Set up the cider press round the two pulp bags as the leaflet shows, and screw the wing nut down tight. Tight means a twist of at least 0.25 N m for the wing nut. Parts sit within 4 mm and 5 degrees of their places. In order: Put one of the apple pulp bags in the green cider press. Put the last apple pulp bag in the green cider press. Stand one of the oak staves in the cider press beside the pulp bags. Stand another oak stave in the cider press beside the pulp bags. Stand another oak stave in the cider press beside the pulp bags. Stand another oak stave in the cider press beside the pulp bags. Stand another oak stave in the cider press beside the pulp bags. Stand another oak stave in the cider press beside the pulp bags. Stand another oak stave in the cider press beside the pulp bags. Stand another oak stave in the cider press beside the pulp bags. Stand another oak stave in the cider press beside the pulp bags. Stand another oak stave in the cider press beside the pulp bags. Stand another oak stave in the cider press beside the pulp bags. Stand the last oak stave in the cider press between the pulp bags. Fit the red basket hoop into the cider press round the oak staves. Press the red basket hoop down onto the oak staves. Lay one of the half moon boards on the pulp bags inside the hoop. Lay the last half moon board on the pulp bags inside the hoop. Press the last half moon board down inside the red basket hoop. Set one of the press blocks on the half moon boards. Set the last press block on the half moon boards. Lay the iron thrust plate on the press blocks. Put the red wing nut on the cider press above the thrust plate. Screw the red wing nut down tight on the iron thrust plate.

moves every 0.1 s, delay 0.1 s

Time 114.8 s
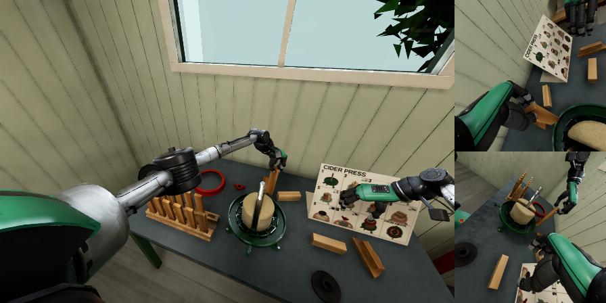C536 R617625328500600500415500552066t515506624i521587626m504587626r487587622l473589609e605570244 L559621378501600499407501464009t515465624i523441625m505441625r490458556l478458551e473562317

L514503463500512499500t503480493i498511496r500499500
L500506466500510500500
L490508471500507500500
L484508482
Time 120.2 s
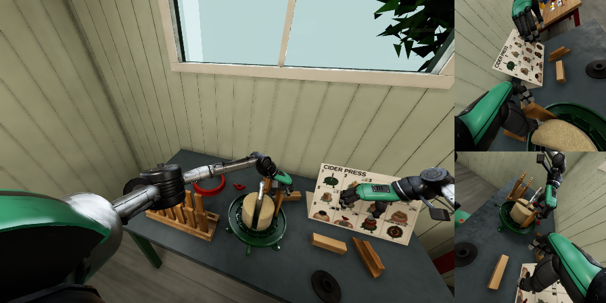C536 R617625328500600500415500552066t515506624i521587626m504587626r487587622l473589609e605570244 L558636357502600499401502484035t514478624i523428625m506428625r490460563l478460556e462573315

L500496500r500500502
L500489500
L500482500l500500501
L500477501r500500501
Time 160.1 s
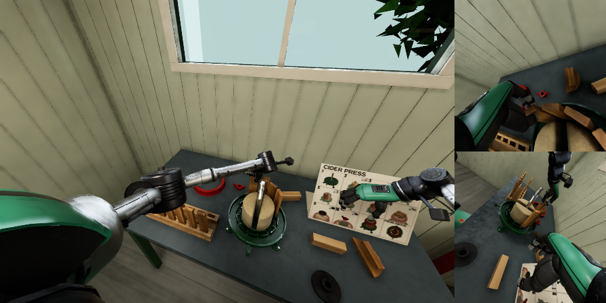C536 R617625328500600500415500552066t515506624i521587626m504587626r487587622l473589609e605570244 L533633376498600501519501402009t516468624i524445625m507444625r490457556l478458551e462575314

hold
L500500500
hold
L501499501
L502499501
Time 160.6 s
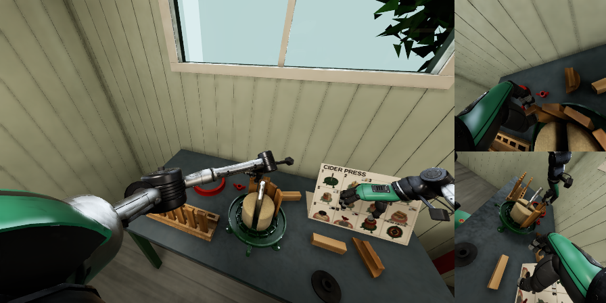C536 R617625328500600500415500552066t515506624i521587626m504587626r487587622l473589609e605570244 L533633377498600501519501402009t516468624i524445625m507444625r490457556l478458551e462575314

L501501501
L500503500
L500504499
L500499500
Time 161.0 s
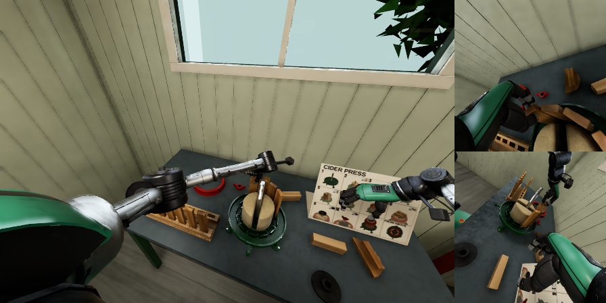C536 R617625328500600500415500552066t515506624i521587626m504587626r487587622l473589609e605570244 L534633377498600501519501402009t516468624i524445625m507444624r490457556l478458551e463575314

L499499500
Li498509497
hold
hold
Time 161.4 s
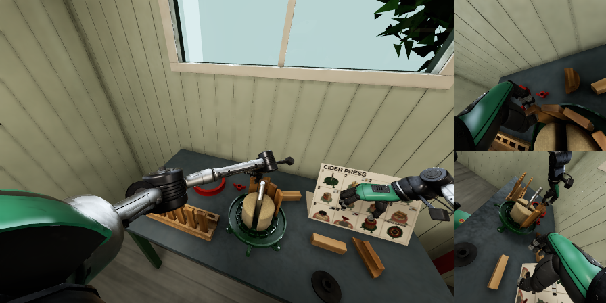C536 R617625328500600500415500552066t515506624i521587626m504587626r487587622l473589609e605570244 L533633377498600501519501402009t516468624i524444626m507444625r490457556l478458551e463575314

hold
hold
L500498500
L500496500
L501496500
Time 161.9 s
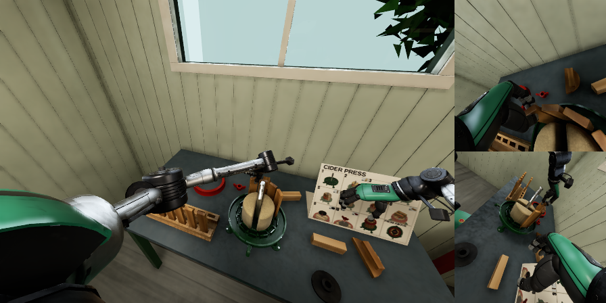C536 R617625328500600500415500552066t515506624i521587626m504587626r487587622l473589609e605570244 L533632377498600501519501402009t516468624i525444626m507444625r490457556l478458551e463575314

L502498500
L501501500
L500504500
L500506500
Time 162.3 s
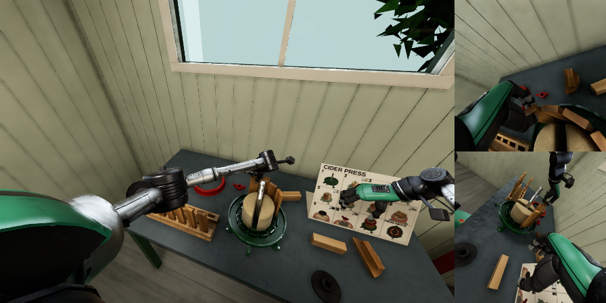C536 R617625328500600500415500552066t515506624i521587626m504587626r487587622l473589609e605570244 L534632377498600501519501402009t516468624i525444626m507444625r490457556l478458551e463574314

L500506500
L499499500
hold
hold
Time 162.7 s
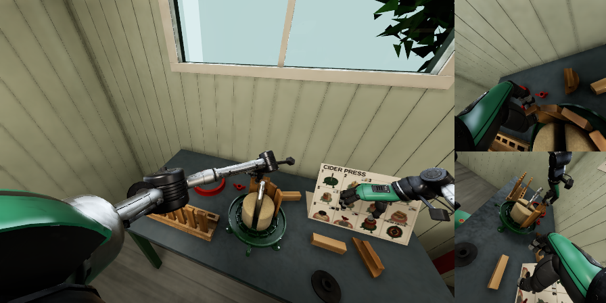C536 R617625328500600500415500552066t515506624i521587626m504587626r487587622l473589609e605570244 L534633377498600501519501402009t516468624i525444626m507444624r490457556l478458551e464575314

hold
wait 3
L500498500
L500496500
L500494500
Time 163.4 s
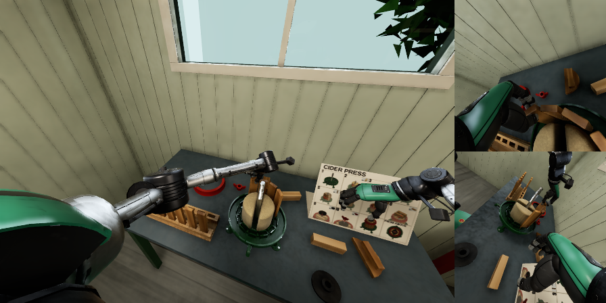C536 R617625328500600500415500552066t515506624i521587626m504587626r487587622l473589609e605570244 L534633377498600501519501402009t516468624i525444626m507444625r490457556l478458551e463575314

L500495500
L498496499500500498500
L495498499501500496500
L493499498501500495500
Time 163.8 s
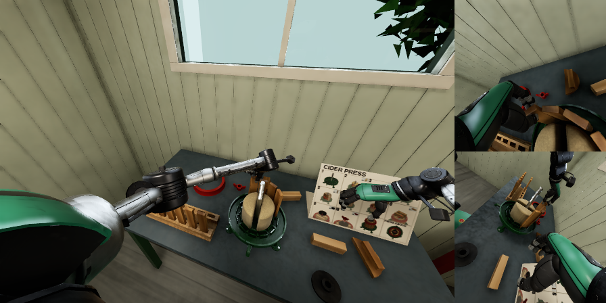C536 R617625328500600500415500552066t515506624i521587626m504587626r487587622l473589609e605570244 L534631377499600501519501402009t516468624i525444626m507444625r490457556l478458551e462574314

L493500498501500495500
L494500498501500496500
L494500498501500496500
L494500498501500495500
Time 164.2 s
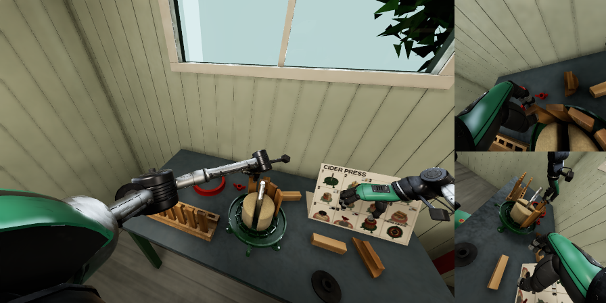C536 R618625328500600500415500552066t515506624i521587626m504587626r487587622l473589609e605570244 L531631376506600503519501402009t516468624i525444626m507444624r490457556l478458551e456576314

L495500498501500495500
L496502499501500497500
L498505500
L500505500
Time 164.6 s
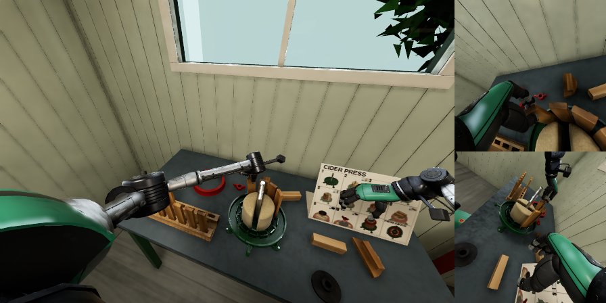C536 R617625328500600500415500552066t515506624i521587626m504587626r487587622l473589609e605570244 L529631376512599504519502402009t516468624i525444626m507444624r490457556l478458551e451578313

L501504500
L499503500
L497501499
L497500499
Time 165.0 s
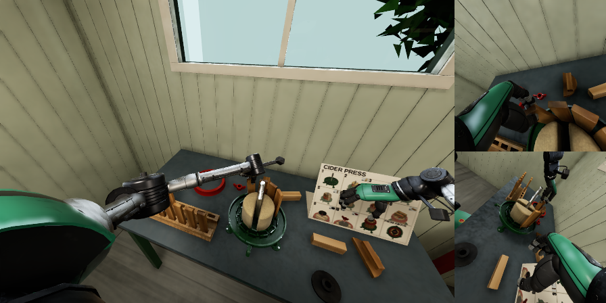C536 R617625328500600500415500552066t515506624i521587626m504587626r487587622l473589609e605570244 L529633376512599504519502402009t516468624i525444626m507444625r490457556l478458551e451578313

L497500499
L500501499500500501500
L504502500500500502500
L506502501499500503500
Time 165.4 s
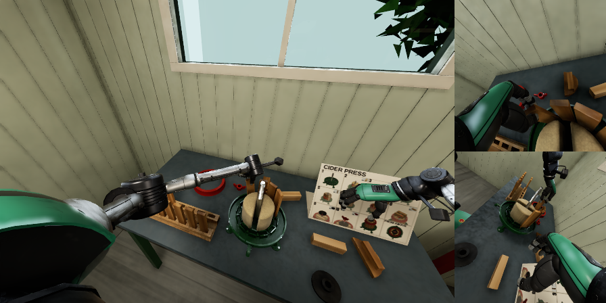C536 R618625328500600500415500552066t515506624i521587626m504587626r487587622l473589609e605570244 L529634376511599504519502402009t516468624i525444626m507444625r490457556l478458551e451578313

L500500500500500500500t504479492m498511495
L498501499500500499500
hold
hold
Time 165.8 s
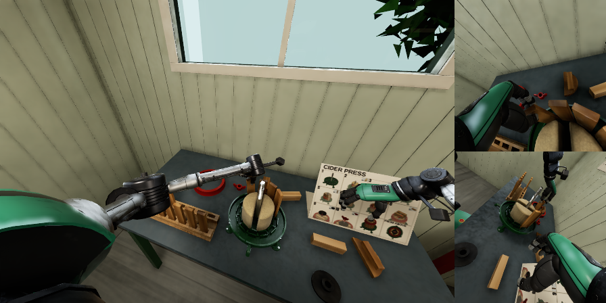C536 R617625328500600500415500552066t515506624i521587626m504587626r487587622l473589609e605570244 L529633376511599504519502402009t516468624i525444626m506444625r490457556l478458551e451578313

hold
Lm499510495
hold
L500500500500500501500
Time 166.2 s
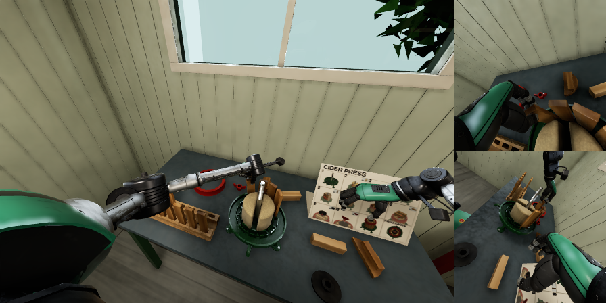C536 R617625328500600500415500552066t515506624i521587626m504587626r487587622l473589609e605570244 L529633376511599504519502402009t516468624i525444626m506444625r490457556l478458551e451578313

L499497500
hold
L499497500
hold
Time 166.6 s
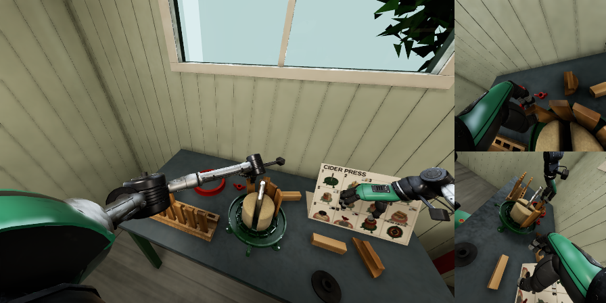C536 R617625328500600500415500552066t515506624i521587626m504587626r487587622l473589609e605570244 L529633376510599504519502402009t516468624i525444626m506444625r490457556l478458551e451578313

L498498500
Lt503480493
hold
hold
